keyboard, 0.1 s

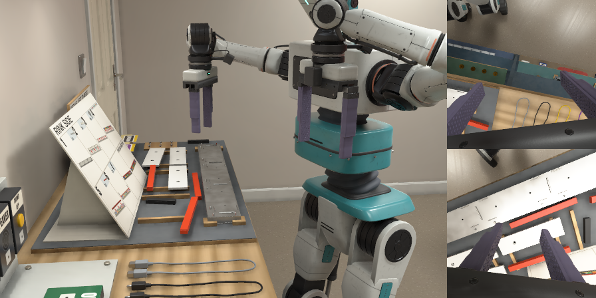R -66 350 1432, 0 100 0, -42 0 -91, 63. L 202 286 1006, -1 100 0, 44 1 -90, 128. Base. Camera 531, 0 28 96, 100 1 0

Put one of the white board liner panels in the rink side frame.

R> a11 f12 e9 L> d14 f14 s12
